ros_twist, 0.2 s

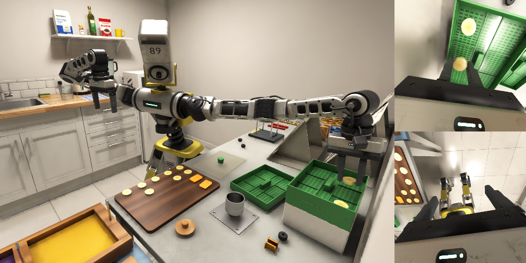R 281 -111 262, 0 0 -100, 0 -100 0, 110. L 159 794 164, 2 11 -99, -18 -98 -11, 32. Base. Camera 809 716 486, -78 -51 -35, -55 83 0

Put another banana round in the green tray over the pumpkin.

right_twist: {linear: {x: 0.000, y: 0.000, z: 0.000}, angular: {x: 0.00, y: 0.00, z: 0.00}}
right_gripper: {position: 0.110}
left_twist: {linear: {x: 0.003, y: -0.004, z: -0.006}, angular: {x: 0.00, y: 0.00, z: 0.00}}
left_gripper: {position: 0.027}
cmd_vel: {linear: {x: 0.000, y: 0.000}, angular: {z: 0.00}}
